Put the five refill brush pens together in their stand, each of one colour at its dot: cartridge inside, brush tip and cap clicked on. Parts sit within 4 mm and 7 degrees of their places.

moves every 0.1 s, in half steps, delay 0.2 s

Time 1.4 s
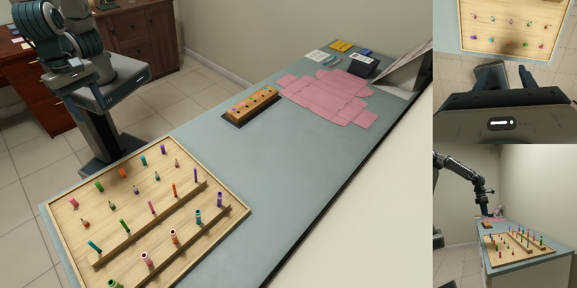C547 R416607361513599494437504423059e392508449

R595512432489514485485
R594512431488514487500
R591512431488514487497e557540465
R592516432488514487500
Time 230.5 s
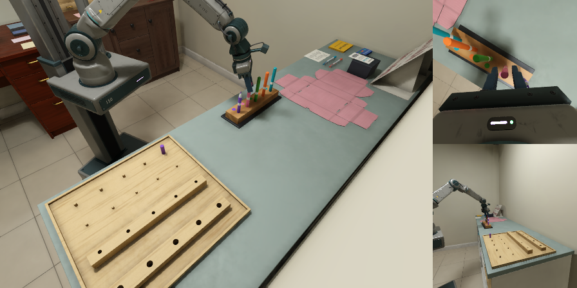C547 R536635442531595498479505402030e442538479

hold
R500476500
R497454500
R489446494
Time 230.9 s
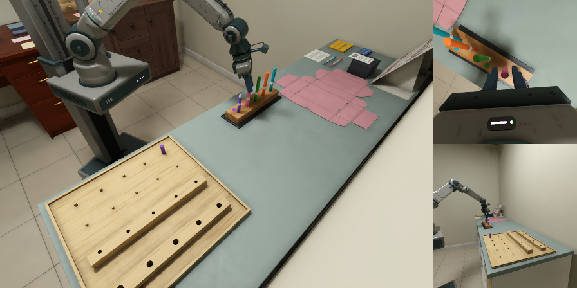C547 R536633442531595498479505402030e442538479

R477458483
R455478465500506500500
R432496449500512497500e462460491
R418512434499516496500e460460488
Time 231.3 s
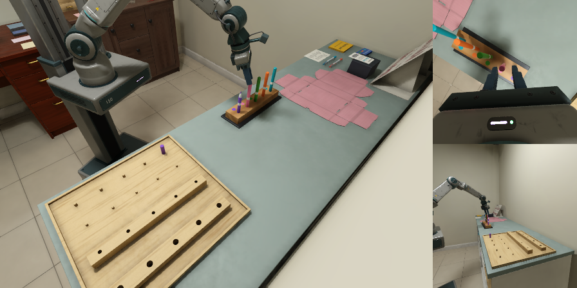C547 R531624439531595498478505403030e437531478

R416518428497520494500e461464481
R413522425497522494500e463466477
R410524428497524494500e463470474
R409522429497526494500e464474473
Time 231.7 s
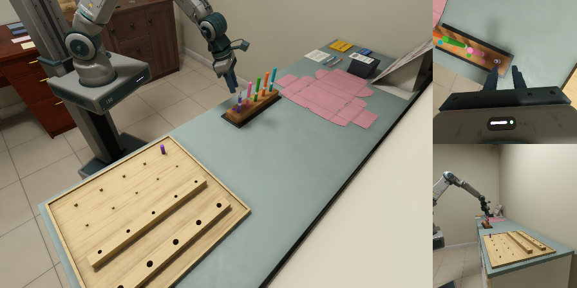C547 R513628424534594492465505407030e428523474

R409522429497526494500e466476471
R406522429496528493500e466478469
R406524429496528493500e466480463
R407522430496526493500
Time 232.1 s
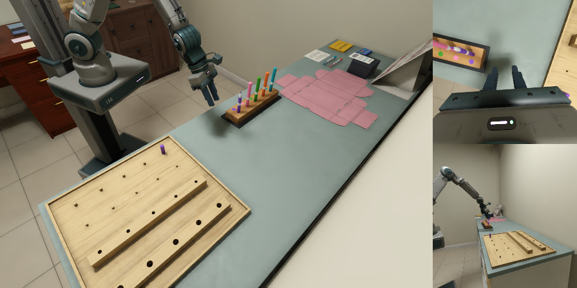C547 R492632410537591483448505415030e420518468

R409522429496526496500
R410520431496524496500
R412520436496522496500
R418524442497518497500
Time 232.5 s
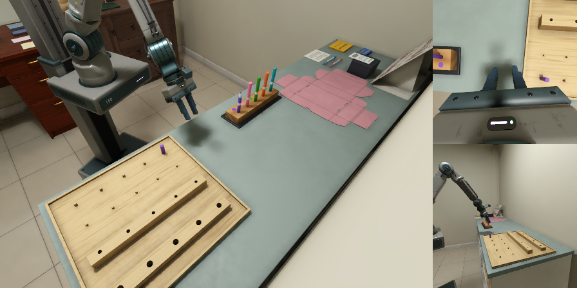C547 R472637395537589474433506426030e412515456

R429530451497514497500
R437534455497510497500e462510426
R444540456499506499500e471518429
R458544465e476524429
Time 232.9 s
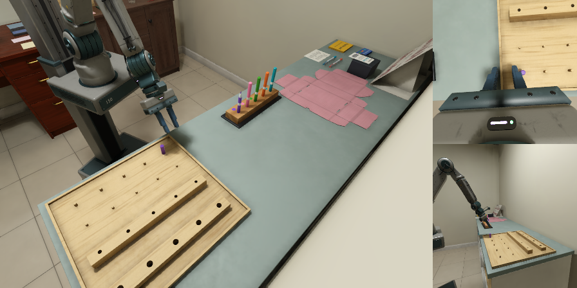C547 R456643384536588467425506434030e402515440

R473540476e486524443
R488528489e497518464
R499514499e501510483
hold
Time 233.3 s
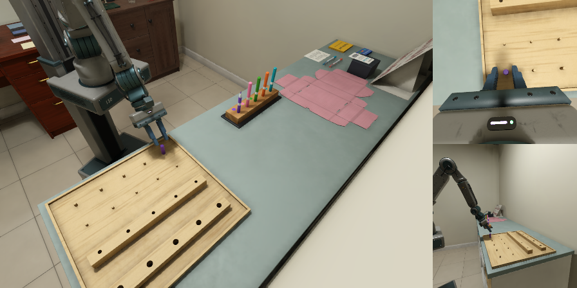C547 R450651379535588467425506434030e399519428

hold
R500514497
R502530496
R502540496
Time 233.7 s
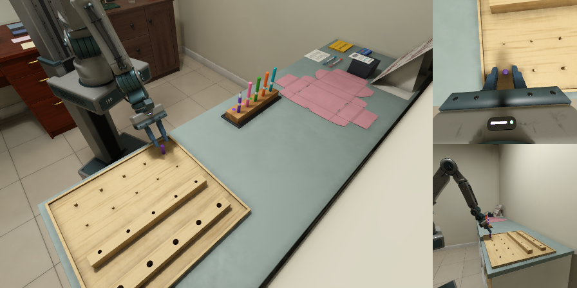C547 R450652379535588467425506434030e399520426

R501540501
R501532501
R500522500
R499510499
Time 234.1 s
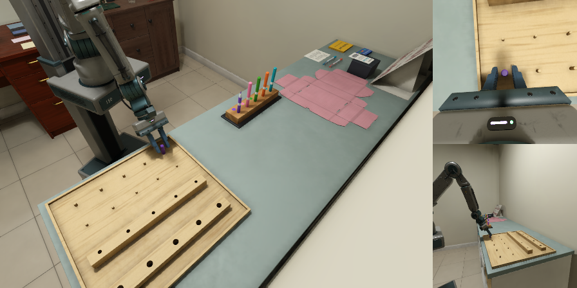C547 R450660379535588467425506435030e401526420

R500504500
hold
R500500500500500500471
hold
hold
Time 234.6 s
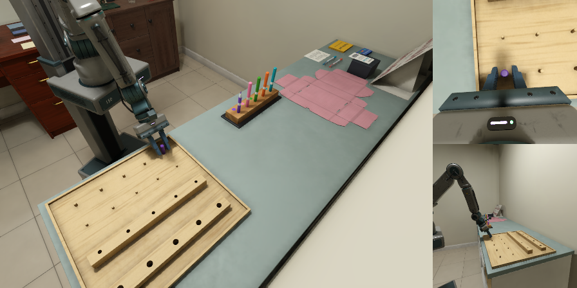C547 R450662379535588467425506434030e402527418

hold
R500498500
R500482500
R501468501
R501472501
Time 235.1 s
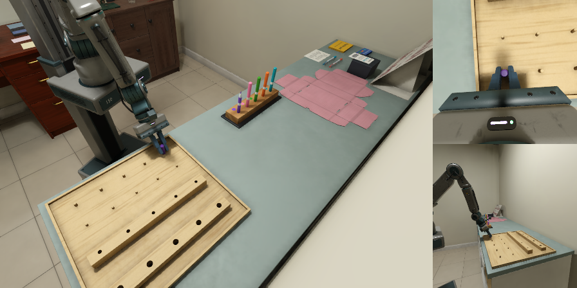C547 R450660379535588467425506435014e401526420

hold
hold
hold
R503478503
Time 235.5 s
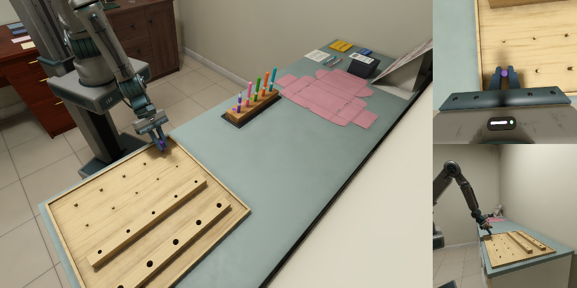C547 R451657379535588467425506434014e401523423

R511454509
R530436524500496500500
R553430538500492500500
R571434552500488500500
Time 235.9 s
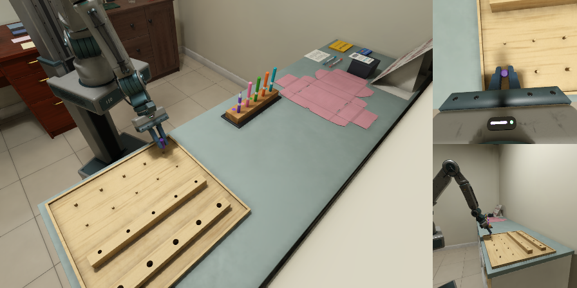C547 R453649381536587467425506434014e401518431

R582442561500482500500
R589454565500478500500
R592464565500476500500
R592468565500474500500
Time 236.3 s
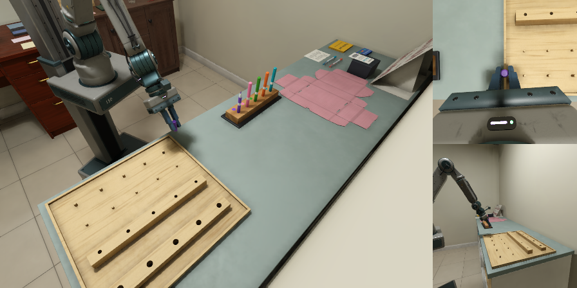C547 R470637393540588472434506425014e407514449

R590470567500472500500
R590472567500472500500
R592476568500472500500e532512538
R591476571500474500500e531514537
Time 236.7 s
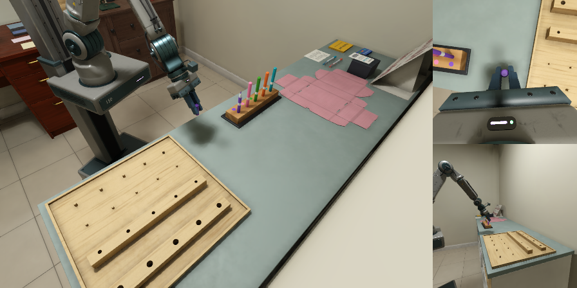C547 R491630406544588480450506414014e413515459

R589474571499476499500e528514531
R589472568499478499500e531516528
R590474567501480499500e535522530
R581482559500484500500e536524527
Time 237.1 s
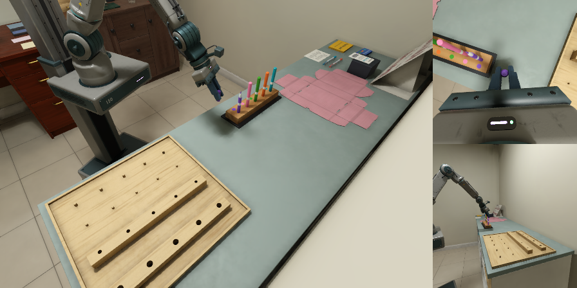C547 R508625419547588487464505407014e420518467

R566492548500490500500
R544502530
R523512517
R510510508
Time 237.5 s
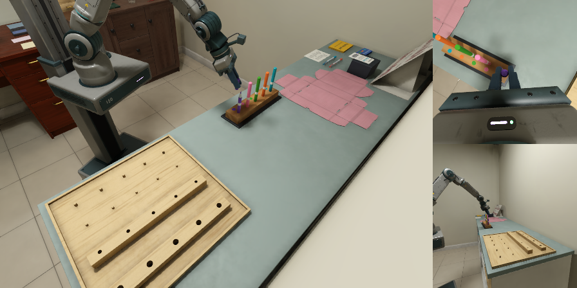C547 R525623431547588492474506404014e427523472

hold
hold
hold
hold
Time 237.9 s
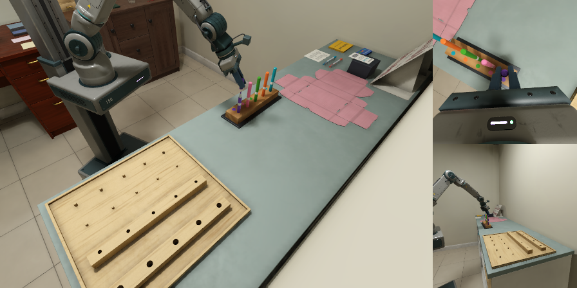C547 R527624432548588492474506404013e428524472

R499518499
R499538499
R499544499
R497536500
R497530500
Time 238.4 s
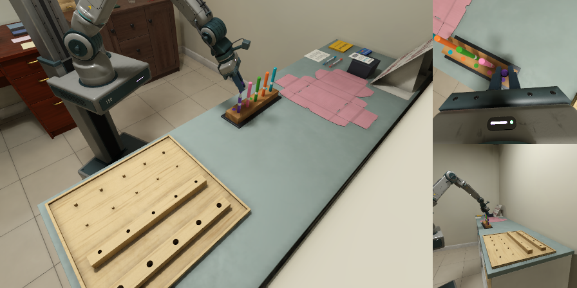C547 R526630432547588492474506404013e431526470

R499526499
R500516497
hold
R500500500
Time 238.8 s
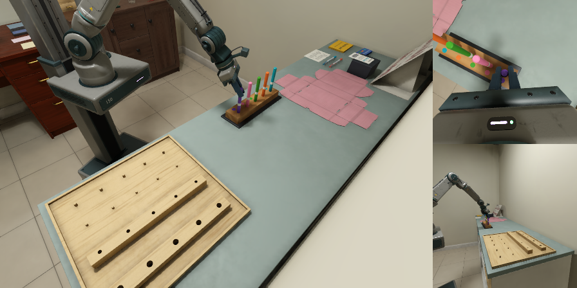C547 R526634431548587492474506404013e432527468

R500494500
R500492500
hold
hold
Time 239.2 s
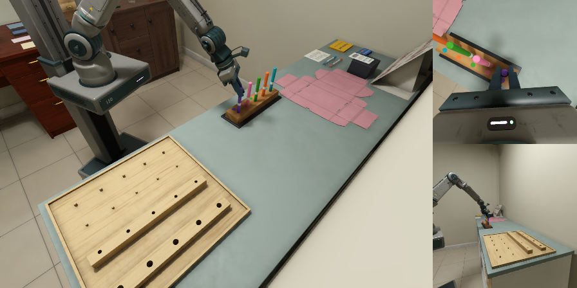C547 R526634431548588492474506404013e432527469

hold
R497504500
R497506500
R500506500
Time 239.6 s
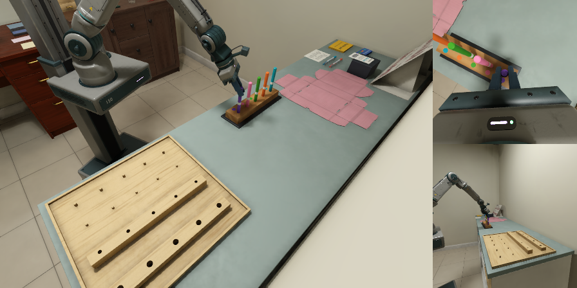C547 R526633432548588492474506404013e432527469

R500502500500500500516
hold
hold
hold
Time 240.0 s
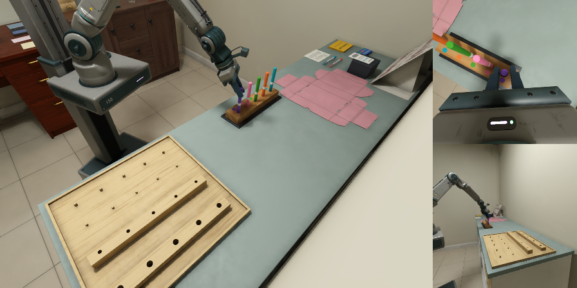C547 R526634432548587492474506404029e432527469

hold
hold
R499480501
R497456500
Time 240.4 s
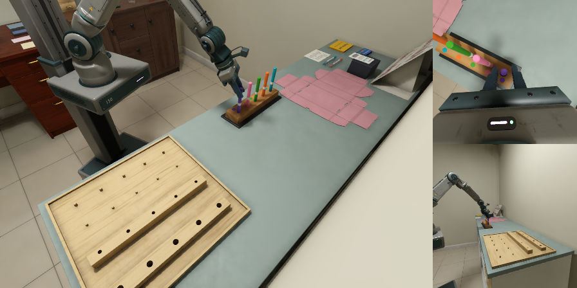C547 R526634432548587492474506404029e432527469

R493438501
R482432501499500499509
R457434509498500491500
R434438517497500484516
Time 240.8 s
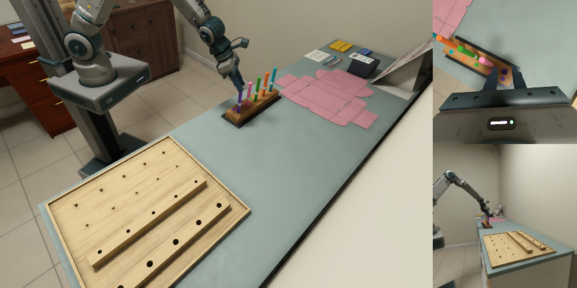C547 R524623432548587492474506404035e426522472

R420450519497500479500
R420462516494500476500
R429476514495500480500
R443484514496500487500
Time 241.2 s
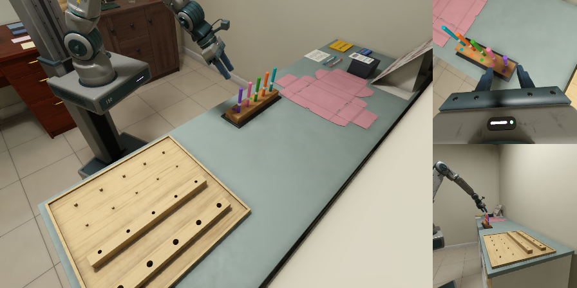C547 R510612435561579489475506403051e406510469

R461496511499500493500
R477504507
R489506499
hold
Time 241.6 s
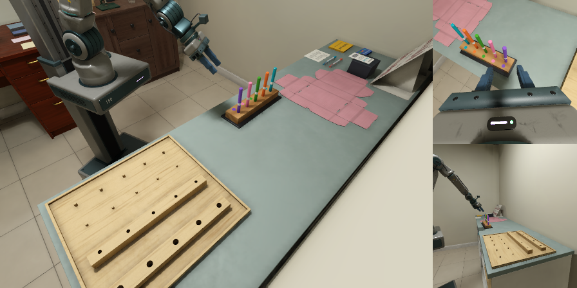C547 R500610438566574488475506403051e396507465

hold
hold
hold
hold
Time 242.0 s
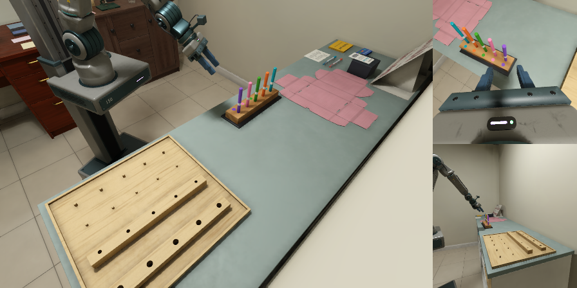C547 R500610438566574488475507403051e396507464

hold
hold
hold
hold
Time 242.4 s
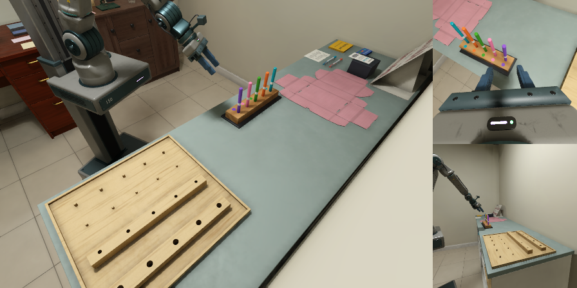C547 R500611438566575488475507403051e396507464

hold
hold
hold
hold
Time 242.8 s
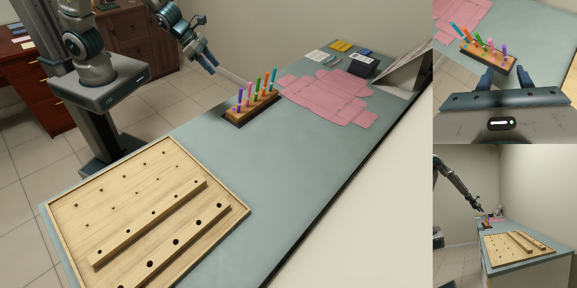C547 R500611438566575488475507403051e396507464

done
